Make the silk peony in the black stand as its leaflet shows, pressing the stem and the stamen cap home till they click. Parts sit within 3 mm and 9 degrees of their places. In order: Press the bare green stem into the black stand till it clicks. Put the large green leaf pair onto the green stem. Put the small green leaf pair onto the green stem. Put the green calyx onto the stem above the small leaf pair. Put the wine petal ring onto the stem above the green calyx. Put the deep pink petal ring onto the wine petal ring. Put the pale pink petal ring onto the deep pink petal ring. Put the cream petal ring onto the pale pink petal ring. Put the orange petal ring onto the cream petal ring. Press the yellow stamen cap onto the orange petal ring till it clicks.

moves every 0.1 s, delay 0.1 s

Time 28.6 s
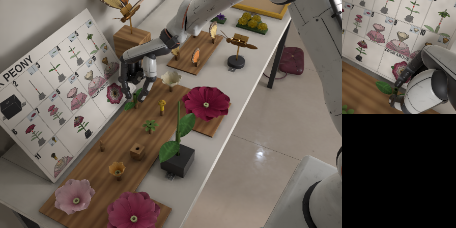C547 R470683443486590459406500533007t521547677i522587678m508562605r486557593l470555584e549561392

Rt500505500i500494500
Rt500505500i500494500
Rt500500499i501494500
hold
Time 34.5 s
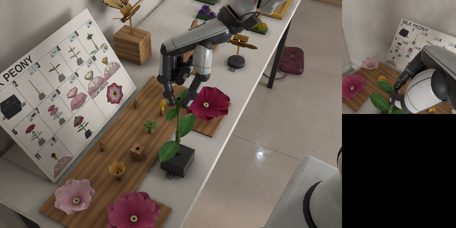C547 R502636388487590459403498526000t521550677i523580678m508562603r486557591l470555582e581524333

R499527500
R500527500
R500525499
R500521499
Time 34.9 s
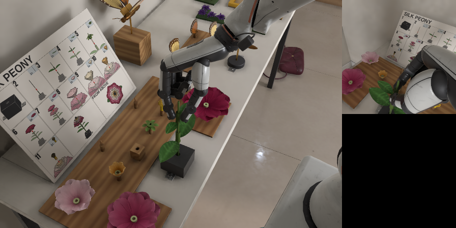C547 R502649388487590458403498526000t521550677i523580678m508562603r486557591l470555582e576525343

R500518499
R500510499
hold
hold
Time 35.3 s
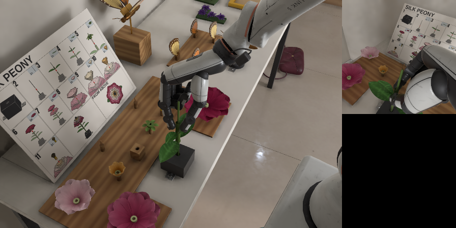C547 R501656388487590458403498526000t521550677i523580678m508562603r486557591l470555582e575526346

R500499500
hold
R501499500500498500500
R502500501500496500500
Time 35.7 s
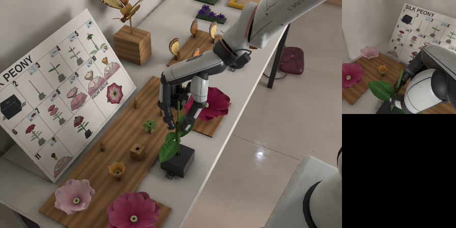C547 R501655388487590459403498526000t521550677i523580678m508562603r486557591l470555582e575526346

R501500501500496500500t500501500
Rt500499500i500501500
Rt500498500i500502500
Rt500498500i500503500
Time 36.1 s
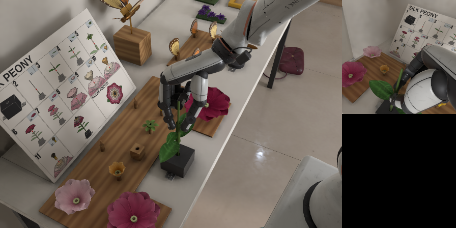C547 R502655388489590458402498522001t521549677i523580678m508562603r486557591l470555582e574526348

Rt500497500i499503500
Rt500495500i499507500m500500501r500500501l500500501
Ri499507500
Rm500499501r500500502l500500502
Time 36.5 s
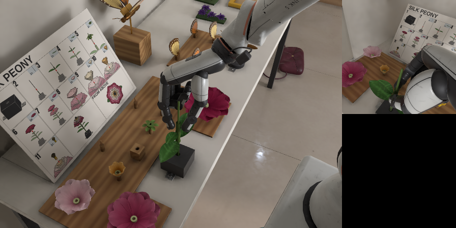C547 R502655388489590458402498522008t521545677i522585678m509563604r486557592l470555583e574526348

Rm500499501
hold
hold
R503491504l501500500
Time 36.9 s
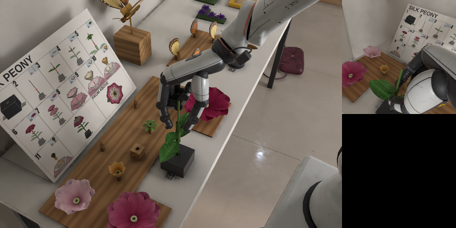C547 R502655388489590458402498522010t521543677i522588678m509562606r486557593l469555584e574526348

R504482510
R503480522
R498485532t500498500i499503500
R485493537499500499500t500494500i499508500
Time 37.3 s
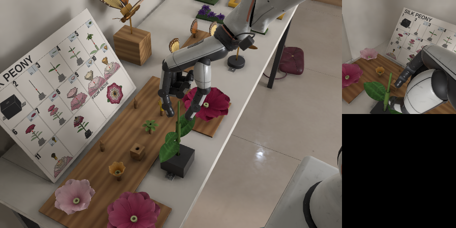C547 R502648397488590459402498522011t521543677i522588678m509562606r486557593l470555584e574526349

R474501535t500498500i499503500
R469512533500501499500t501495500i500507500
R470522530500501499500t501498500i500502500
R475533525501501499500t501493500i500508500
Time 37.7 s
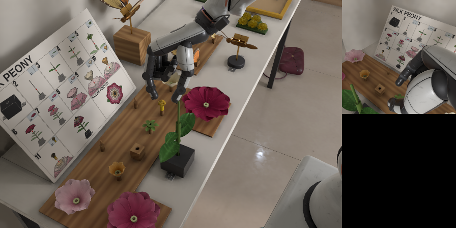C547 R491653412491590457402501522020t521537677i522595678m509562606r486557593l470555584e566533364

R482540519t500492500i500508500
R488542513501502500500
R492539508
R495531505i499501500
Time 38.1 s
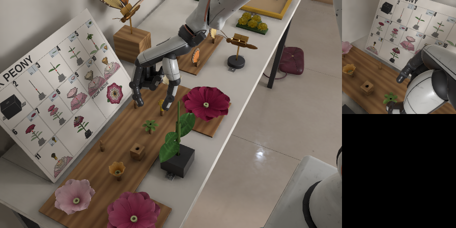C547 R484670419492589456403502523031t521530677i522603678m509562605r486557593l470555584e558543377

R498523503
R500512501
hold
hold
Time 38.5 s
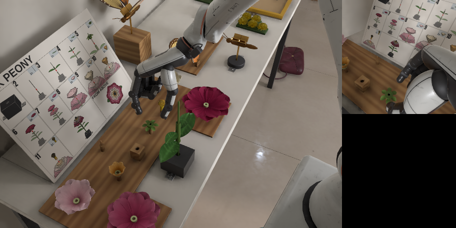C547 R484677420491590457403501523032t521530677i521603678m509562605r486557593l470555584e556546381

hold
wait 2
R500499498
hold
hold
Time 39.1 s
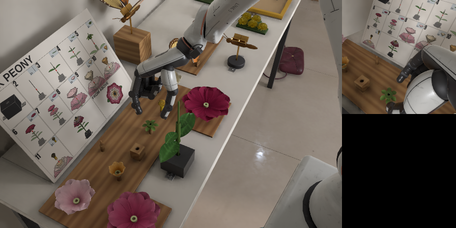C547 R484677419491590457403501523032t521530677i521603678m509562605r486557593l470555584e556546380

hold
R501503497t500502500i500499500
R500508494m500500499r500500499l500500499
R500512493m500501500r499500500l500500501
R500513494t500502500i500499500m500500499r500500499l500500499
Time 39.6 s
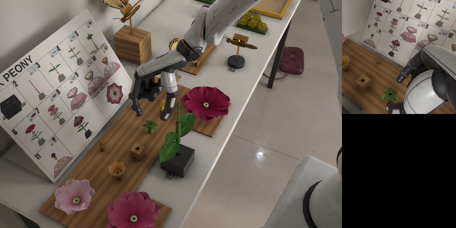C547 R483679418491590457403501523030t521531677i522603678m509562605r486557593l470555584e555547381

R500512495t500502500i500498500m500500501r500500501l500500501
R500511494i500499500m500500501l501500500
R500506496m500500499r500500499l500500499
Rm500500501r499500500l501500500
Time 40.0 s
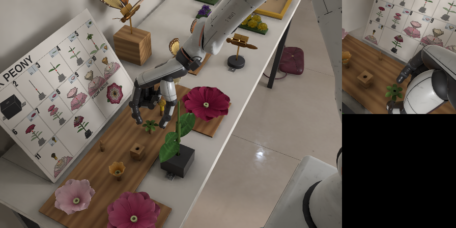C547 R483684416491590457403501523027t522533677i522602678m509562605r486557594l470555585e554548382

Rt500501500i500499500m500500499r500500499l500500499
Rt500502500i500498500m500500501r500500501l500500501
Rt500505500i500496500
Rt500505500i500496500
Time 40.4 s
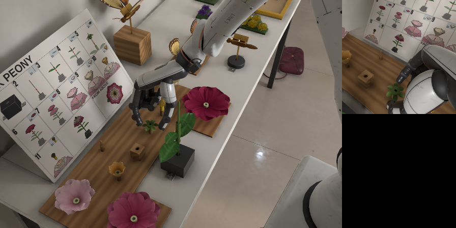C547 R483685416491590457403501524026t522534677i522601678m509561605r486557593l470555584e554549382

Rt499505500i499496500
Rt499504500i499495500
Rt500504500
Rt500505500i500495500
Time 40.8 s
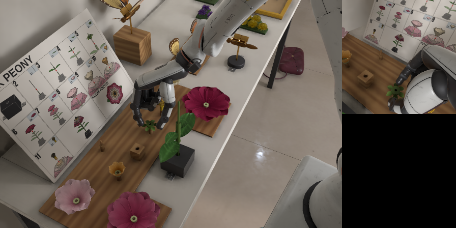C547 R483685416491590457403501524017t521541677i521596678m509561605r486557594l470555585e554549382

Rt500501499i500498499
Rm500500499r500500499l501500499
Rm500500498r500500498l501500498
hold
Rt500501500
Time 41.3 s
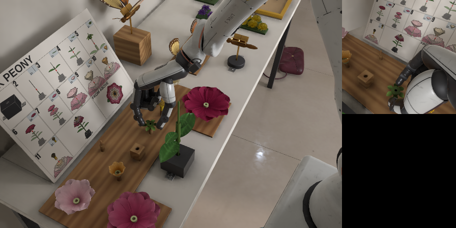C547 R483685416491590457403501524016t521540676i521594678m509562604r486557592l470555583e554549382

Rm500500499r500501499
R501498499
R502490500
R502481500
R502474499
